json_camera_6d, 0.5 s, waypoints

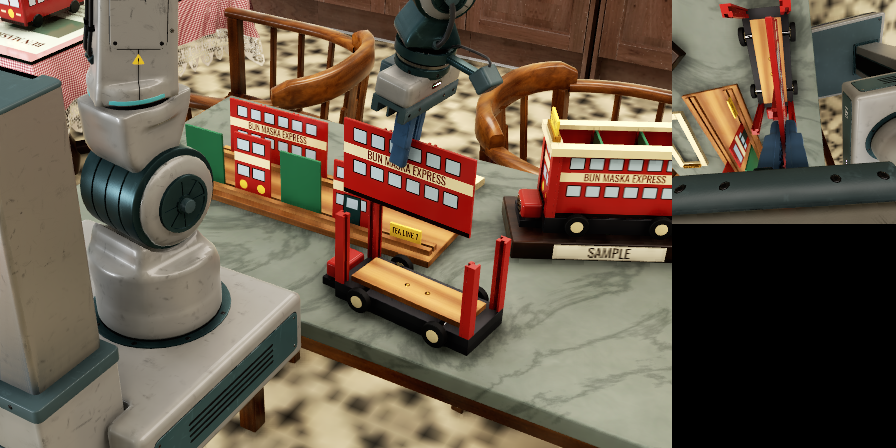R 80 -85 1178, -14 79 60, -61 41 -68, 3. Base. Camera 774, 1 -86 -52
{"arm": {"position": [0.080, -0.085, 1.178], "rotation": [0.779, 0.461, -0.426, -0.612, 0.409, -0.676], "gripper": 0.003}, "base": [0.000, 0.000, 0.000]}

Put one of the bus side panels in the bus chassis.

{"arm": {"position": [0.080, -0.063, 1.171], "rotation": [0.773, 0.464, -0.432, -0.619, 0.405, -0.673], "gripper": 0.000}, "base": [0.000, 0.000, 0.000]}
